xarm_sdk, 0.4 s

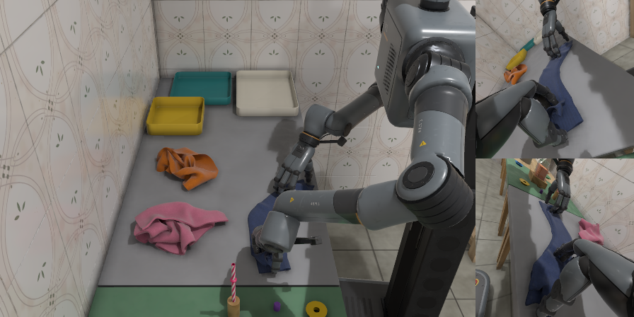R 315 -27 838, 1 0 -100, 61 79 1, 96, tips 17 -11 122, 29 104 124, 6 104 124, -17 100 121. L 379 271 840, 0 -1 -100, -27 96 -1, 50, tips 17 -13 123, 27 -80 124, 6 -80 124, -16 -80 121. Base. Camera 379 1100 1734, 8 -81 -58, -99 -10 0
right.set_servo_cartesian([314.6, -26.7, 837.9, 179.6, 0.2, 142.3])
right.set_gripper_position(850)
right.move_thumb(16.7, -11.4, 122.3)
right.move_index(28.8, 103.8, 123.7)
right.move_middle(5.6, 104.3, 123.8)
right.move_ring(-17.4, 100.1, 120.8)
left.set_servo_cartesian([379.2, 271.4, 839.6, -179.5, -0.1, -164.3])
left.set_gripper_position(442)
left.move_thumb(16.7, -13.4, 123.2)
left.move_index(26.6, -79.8, 124.4)
left.move_middle(5.6, -79.7, 124.1)
left.move_ring(-15.5, -80.0, 121.4)
base.move(0.0, 0.0, 0.0)

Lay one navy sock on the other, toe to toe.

right.set_servo_cartesian([315.3, -26.3, 837.5, 179.8, 0.2, 142.3])
right.set_gripper_position(845)
right.move_thumb(16.7, -8.4, 123.3)
right.move_index(29.0, 101.7, 124.2)
right.move_middle(5.6, 104.4, 123.9)
right.move_ring(-16.9, 100.2, 121.0)
left.set_servo_cartesian([379.2, 272.7, 840.4, -179.6, -0.1, -164.3])
left.set_gripper_position(393)
left.move_thumb(16.7, -18.4, 123.2)
left.move_index(26.6, -75.8, 124.3)
left.move_middle(5.6, -75.8, 124.3)
left.move_ring(-15.5, -75.0, 121.4)
